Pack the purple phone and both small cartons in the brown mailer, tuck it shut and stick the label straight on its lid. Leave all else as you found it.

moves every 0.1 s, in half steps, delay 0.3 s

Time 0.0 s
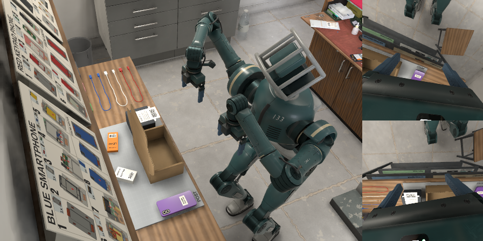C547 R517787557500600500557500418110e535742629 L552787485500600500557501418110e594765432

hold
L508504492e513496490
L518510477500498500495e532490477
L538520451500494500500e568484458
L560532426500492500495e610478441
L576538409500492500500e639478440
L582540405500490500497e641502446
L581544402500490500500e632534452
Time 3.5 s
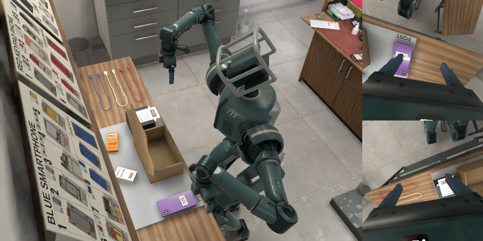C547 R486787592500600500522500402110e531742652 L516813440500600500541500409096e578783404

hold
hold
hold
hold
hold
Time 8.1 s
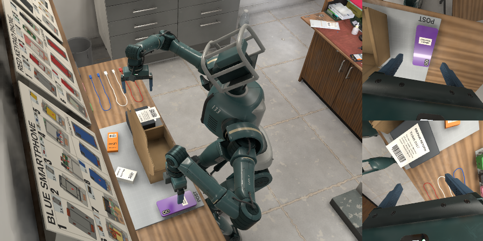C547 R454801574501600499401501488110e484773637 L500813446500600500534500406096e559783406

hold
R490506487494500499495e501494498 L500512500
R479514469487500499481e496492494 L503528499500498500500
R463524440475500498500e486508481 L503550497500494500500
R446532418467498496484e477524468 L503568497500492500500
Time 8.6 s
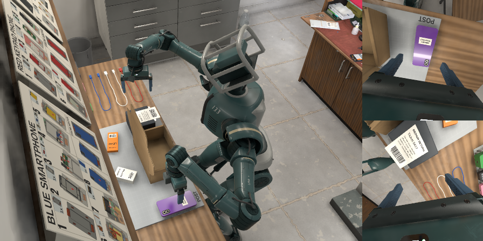C547 R453801572501600498401501488110e483772637 L500814446500600500534500406096e559784406

R435540409477498499500 L503572497500494500500
R429538408491500500495 L501562498502496501500
R429538408497500501500 L501550498
R430536409499498502494 L500540500
R441538409 L502528501
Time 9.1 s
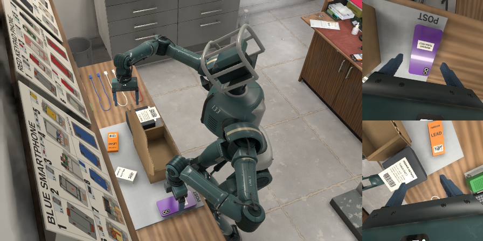C547 R439809552503598480401501488080e476776624 L501830446500600501539501408096e564787406

R456536411 L502518501499500502460
R482526431 L500508500499500502460
R503516453 L500502500500500500460
R508508477 L500498500500500500460
R503504493500500500503 L500498500500500500460
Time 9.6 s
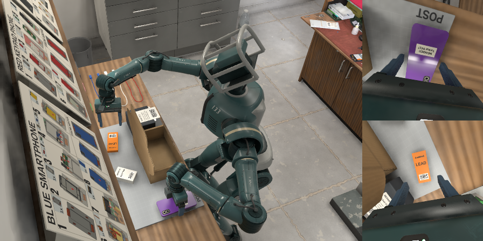C547 R426818530503598480401500487074e471778598 L501837446499600501539501408082e565788406

L500498500500500500490
L500500500500500500490
R502498501499500502495 L500500500500500500490
L500498500
L500496500
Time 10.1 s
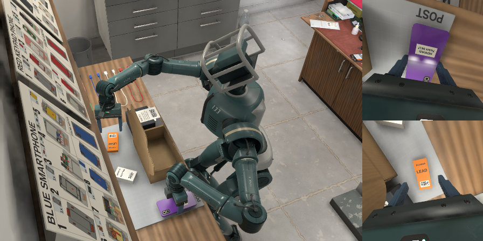C547 R427819527503598480401500487077e471779596 L501837446499600501539501408071e565788406

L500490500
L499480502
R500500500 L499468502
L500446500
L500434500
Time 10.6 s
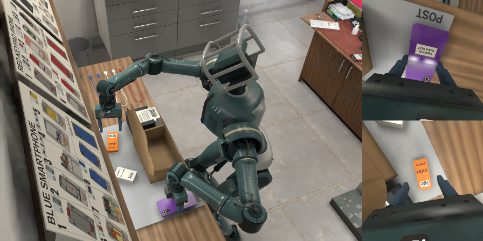C547 R427819527502598480401499487072e471779597 L501835446499600501539501408071e565787406

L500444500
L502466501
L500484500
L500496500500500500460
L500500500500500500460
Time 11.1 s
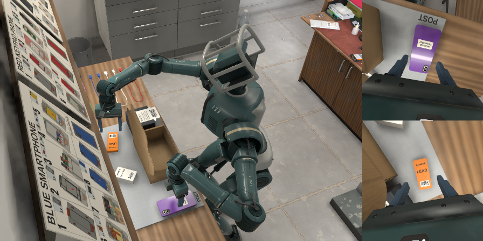C547 R427819527502598480401499487072e471779597 L501821446499600501539501408065e563785406

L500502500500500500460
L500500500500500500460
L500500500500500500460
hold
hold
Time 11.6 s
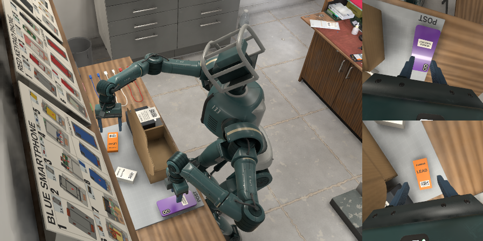C547 R427819527502598480401499487072e471779597 L501821446499600501539501408031e562785406

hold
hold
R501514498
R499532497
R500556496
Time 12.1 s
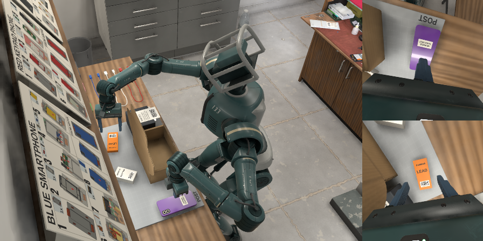C547 R427819527502598480401499487072e471779597 L501821446499600501539501408000e562785406

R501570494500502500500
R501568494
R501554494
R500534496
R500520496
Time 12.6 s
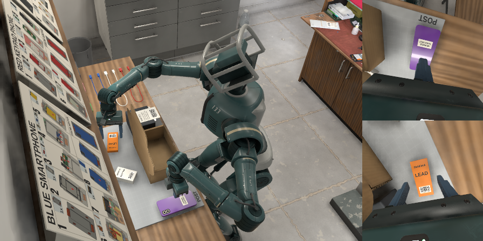C547 R427833526502598480401500488072e470786597 L501821446499600501539501408000e562785406

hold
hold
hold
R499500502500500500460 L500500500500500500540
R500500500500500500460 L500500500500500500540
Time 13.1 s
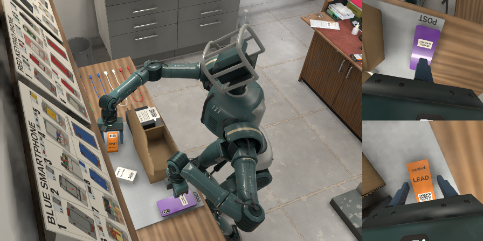C547 R427838525502598480401499488072e470788597 L501821446499600501539501408000e562785406

R500500500500500500460 L500500500500500500540
R500500500500500500460 L500500500500500500540
R500500500500500500460 L500500500500500500540
R500500500500500500490 L500500500500500500540
R500500500500500500490 L500500500500500500540
R500500500500500500490 L500500500500500500540
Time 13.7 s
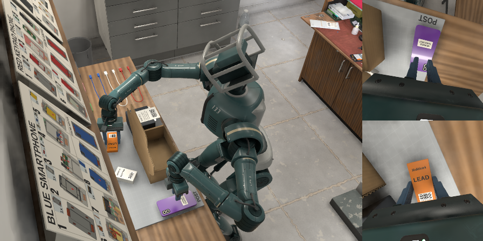C547 R427838525502598480401499488047e470788597 L501821446499600501539501408031e562785406

R500500500500500500490 L500500500500500500540
L500500500500500500533
hold
hold
hold
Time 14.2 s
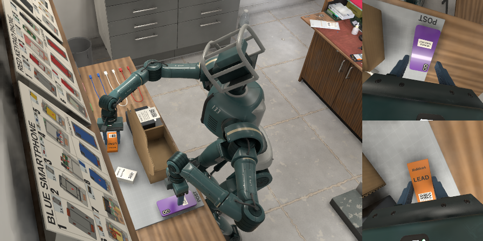C547 R427838525502598480401499488046e470788597 L501821446499600501539501408076e562785406

hold
R500498500 L500508500
R500494500 L500520500
R500486500 L499536502
R499476502 L497550501
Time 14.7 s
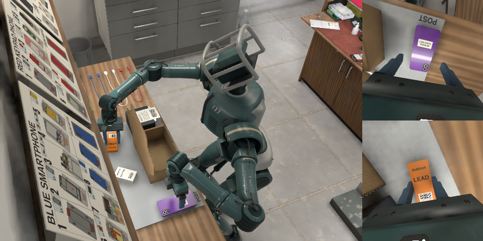C547 R427838525502598480401499488046e470788597 L501821446499600501539501408095e563785406

R499458506 L497554501
R500440511 L499548502
R500440511 L499534502500500500500
R499456508 L500522500
R498476504 L500514500
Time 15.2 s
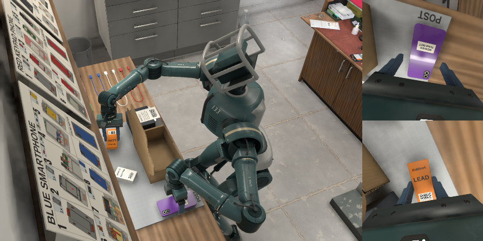C547 R427829526502598480401499488046e471784598 L501833446499600501539501408095e564787406

R499490502
hold
hold
L500498500500500500460
L500500500500500500460
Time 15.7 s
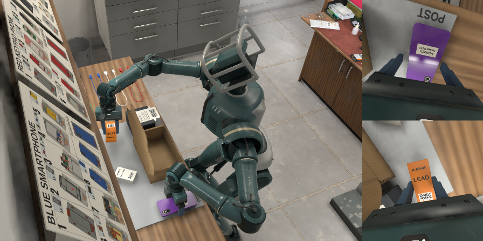C547 R427823527502598480401499488046e471781598 L501837446500600501539501408095e564788406

L500500500500500500460
L500500500500500500460
L500500500500500500460
L500500500500500500490
L500498500500500500490
L500494500500500500490
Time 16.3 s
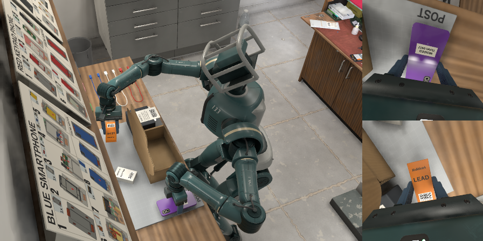C547 R427823527502598480401499488046e471781598 L501837446500600501539501408071e564788406

L500486500
L500474500
L500458500
L500438500
L500436500
L500454500
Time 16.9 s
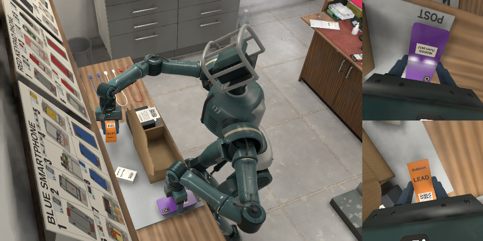C547 R427823527502598480401499488046e471781598 L501833446500600501539501408071e564787406

L500476500
L500490500
hold
hold
L504492515500488500500
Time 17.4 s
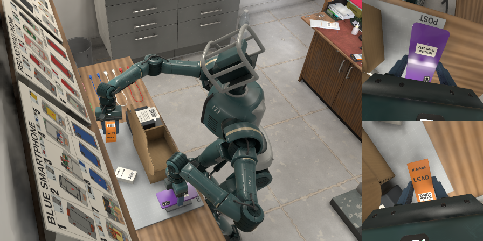C547 R427823527502598480401499488046e471781598 L501821446500600501539501408071e562786406

L510482537500472500500
L516466568500448500500
L516456594500430500500
L502462612500418500500e409450519
L484474617501412498500e396430534
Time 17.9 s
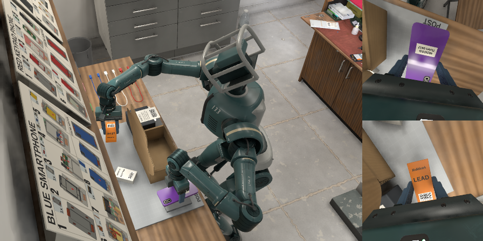C547 R427823527502598480401499488046e471781598 L502819452499600500552501415071e557784406

L464488618503410499500e386432551
L449502618502412501500e383446565
L434512613502414501500e386456577
L424518605502420501500e399468583
L424534589502430501500e415484576
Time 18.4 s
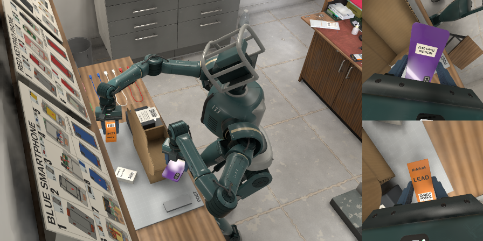C547 R427823527502598480401499488046e471781598 L499812481500600500597500475071e529769417

L435554570501444503500e429512563
L458576543501464503500e451536538
L482590516e475546513
L495580502e489540500
L500558500e494528498
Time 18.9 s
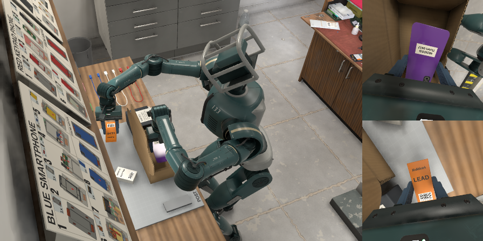C547 R427823527502598480401499488046e471781598 L481821504500600499593501537071e507768435

L501536498
L501520498500500500514
L501508498500500500513
L500502500
hold
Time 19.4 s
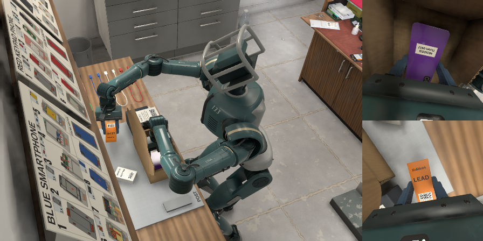C547 R427823527502598480401499488046e471781598 L480838505499600500592501539071e506775435

R499500502
R500494515501500498500 L500496500
R498486536 L500486500
R497472568500498496500 L500452500
R502464597501496494500 L502416496500500500505
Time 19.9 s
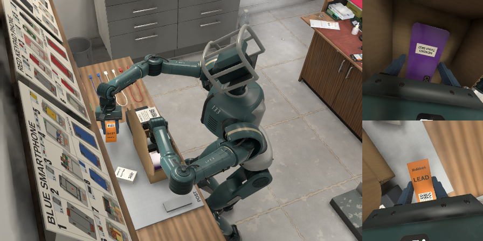C547 R427823528502598480401500488046e471781598 L480838505499600500592501539084e506776435

R528458606501490494500 L517400477
R558458597501486498500 L532408451
R591466572500482504500 L550434419e575480437
R617476546499478508500 L561458398498500499503e598498420
R630484517498474510500 L568474388e614518418
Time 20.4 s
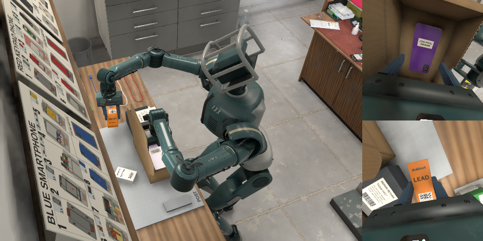C547 R430815549506598480402503483046e474778619 L482820502499600500592501539089e512768430

R628488492499472508500 L568480383501500498505e623532427
R608496451498480504500 L556484380
R586504411501492498500 L537486379501502498504
R563512384502498494500 L488496392512518498500
R546514374501498494500 L432506414528538497503
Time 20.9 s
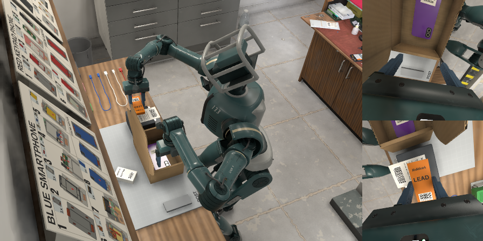C547 R460809556502598480407494463046e481777634 L499810474499600501592501539097e542773411

R535516374e471488385 L394514439534546497500
R533520373499500497500e481488383 L377518456533544499503e440498513
R533524377499500497500 L372520479532542501500
R531536387499500497500 L371522505530540502500
R519562425499500497500 L383526543520534504500
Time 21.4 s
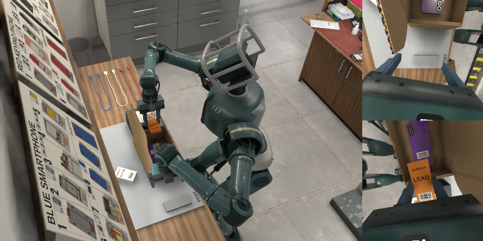C547 R475813525506598481408498460046e472774605 L486810451503598521599494514107e546779409

R509582465 L399528578508526508500
R501578492 L413526600500520509500
R500558500 L426522601500516509500e420496559
R497536501 L446518579501512507500
R498520499500500500514 L465512555500508504500
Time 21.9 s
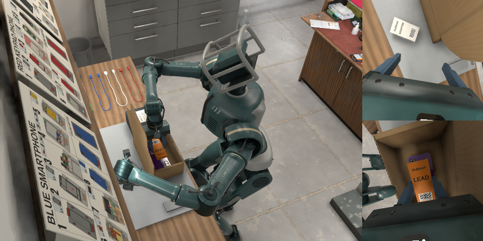C547 R481828505508598482408500460046e471781590 L456816460510593536598497482107e519779421

R500508500 L482508527
L493504510
R500500500
hold
R500494500
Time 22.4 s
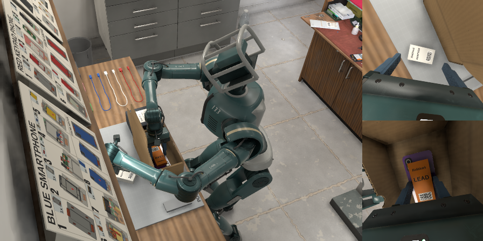C547 R480835505508598481408500460060e471784590 L446819475510593536597500474107e510779429

R500484500
R500448500
R500412500
R502412501
R502438501
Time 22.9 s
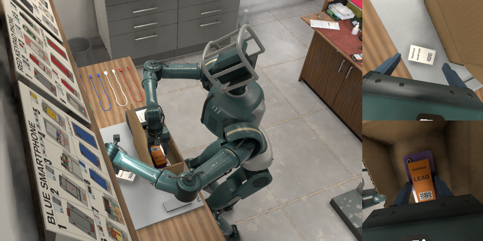C547 R480832505508598481408500460060e471782590 L446819476509593536597500474107e510779429

R500468500
hold
hold
hold
R495498515492502499503 L499514502
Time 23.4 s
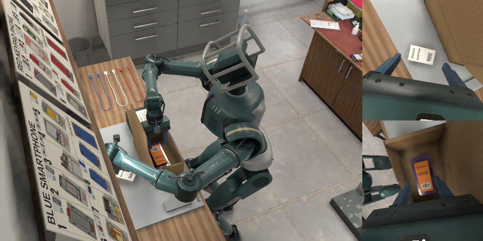C547 R481816505508598481408500460060e472775589 L446819476509593536597500474107e510779429

R489492535484506497493 L499532506
R481482564468512493500 L502554512
R474474585458516491485 L503566514
R459472600456520490500 L504564515
R446472601464518489496 L502550512
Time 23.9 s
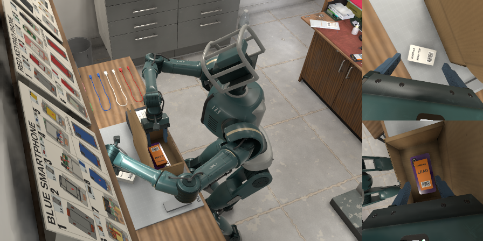C547 R479814510509596473407498463058e471778603 L446824476509593536597501474107e510781429

R433472600471516487500 L501534507
R426472596478514490500e548522590 L500520504500500500460
R424476596488510493500e539508565 L501510503500500500460
R429478589493504495497e529502543 L500502500500500500460
R446484568 L501500498500500500460
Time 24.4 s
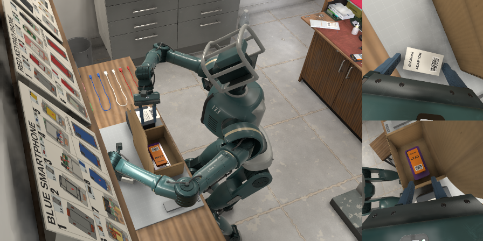C547 R465807536510580441402498480043e482789638 L446837479509593536597500474107e510787429

R468490543 L500500500500500500490
R485496520 L500500500500500500490
L500500500500500500490
R500500500
R500500500500502500500 L500498500
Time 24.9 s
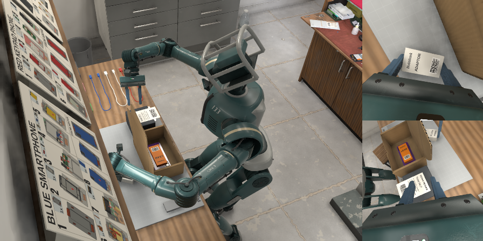C547 R451802554511576436401500483040e487789645 L447838480510593536597500474087e510787429

R500500500 L500496500
L498490499
L498480499
L497470497
L497452488
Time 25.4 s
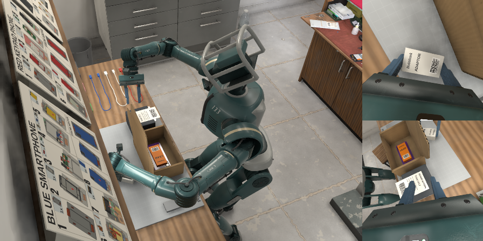C547 R451802554510577436401500484040e487789645 L447837479510593536597500474087e510787429

L496440479e503472499
L495448481e504472500
L497466488
L498486495
hold
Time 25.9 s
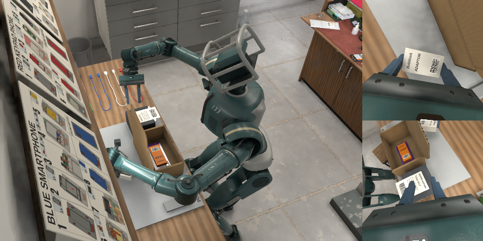C547 R451802554510577436401499484040e487789645 L445825476509593536597501474087e510781429

hold
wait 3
L502500501
hold
hold
hold
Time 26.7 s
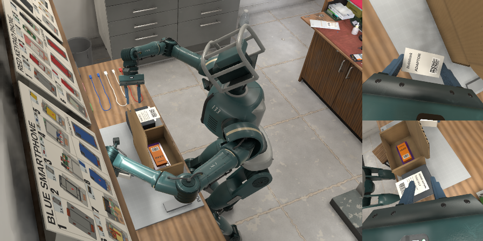C547 R451802554510577436401500484040e487789645 L445823475510593536596500474087e510780429

L509496484497494501500
L521492466496486500500
L539486434491472500500
L554480410487460501500
L565476395484454502500
L569476395484452502500
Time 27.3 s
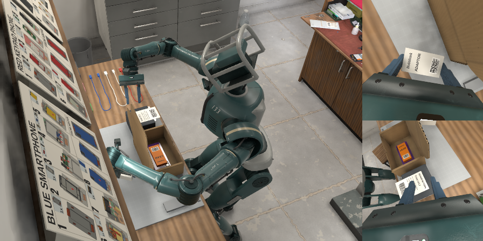C547 R451802554510577436401500484040e487789645 L449822470507594534598500481087e516779423

L580472406482446501500
L591466426481440503500
L598462470482438512500
L600458515482438521500
L597456548483440523500
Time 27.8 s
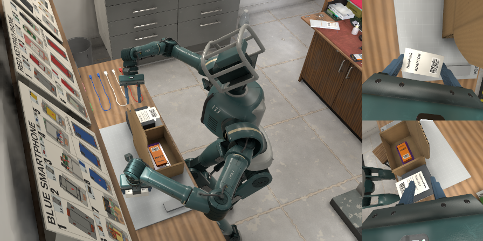C547 R451802554510576436401500484040e487789645 L467816445492598519596503527087e544779409

L589460567486442522500
L566474583492440518500e487472505
L542486594499438517500e443448515
L512500608507434514500e400434529
L483516619519430511500e372430549
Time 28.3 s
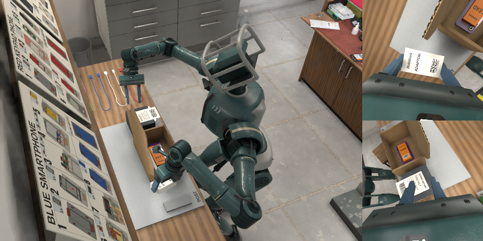C547 R451802554510577436401500484040e487789645 L492805453469595494565526572087e558779407

L460528622526430509500e362438567
L450532620528432510500e367450582
L448538619528432512500e376462595
L447540617526432511500
L459556591520448509500
